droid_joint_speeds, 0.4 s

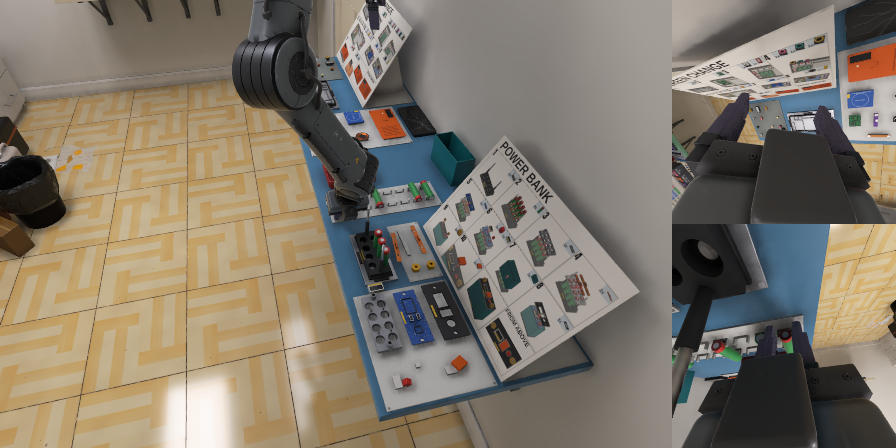R joints -26 39 -31 77 -33 -9 151, 85 -257 847, 0 45 -89, -100 -2 0, 25. L joints -24 29 -12 125 5 -90 -7, 325 329 1114, 20 30 -93, -41 -84 -35, 94. Torso joints 757. Base. Camera -84 -1002 1622, 14 67 -73, 98 -20 0

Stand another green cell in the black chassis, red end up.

[0.02, -0.02, -0.01, -0.03, 0.00, 0.01, -0.01, 0.74, 0.00, 0.00, 0.00, 0.00, 0.00, 0.00, 0.00, 0.00, 0.000, 0.000, 0.000, 0.000]
